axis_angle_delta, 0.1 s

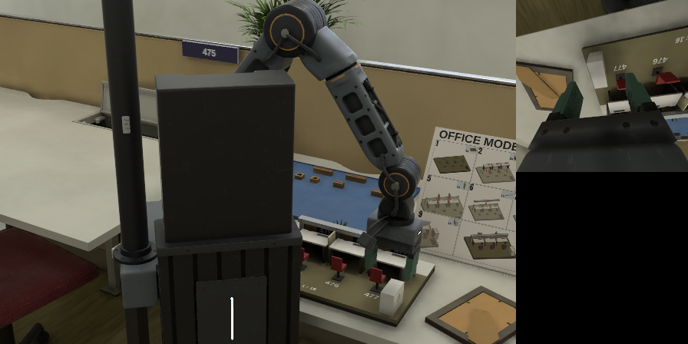R -147 -326 113, 0 2 -100, 65 76 2, 70. Base. Camera -1267 136 812, 91 -16 -39, -17 -99 0

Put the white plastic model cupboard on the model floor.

position: 0.9 1.8 3.5; rotation: 0.98 -0.20 0.08 0.2
base: 0.0 0.0 0.0
